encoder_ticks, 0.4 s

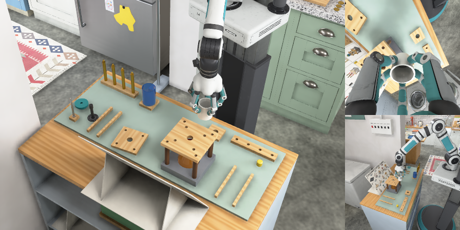R joints -35 29 105 0 46 -69, 485 302 249, -1 0 -100, -24 97 0, 49, tips 0 -31 146, 30 -9 146, 19 27 146, -20 27 147, -31 -10 146. Torso joints 878. Base. Camera 1360 1018 1333, -50 -50 -71, -72 69 2
1648,2376,3246,2052,2575,1265,49,0,-31,146,30,-9,146,19,27,146,-20,27,147,-31,-10,146,878,0,0,2048

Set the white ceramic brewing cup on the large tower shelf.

1676,2451,3120,2050,2624,1239,34,0,-18,141,15,-3,140,6,12,138,-7,9,138,-13,-4,139,878,0,0,2048
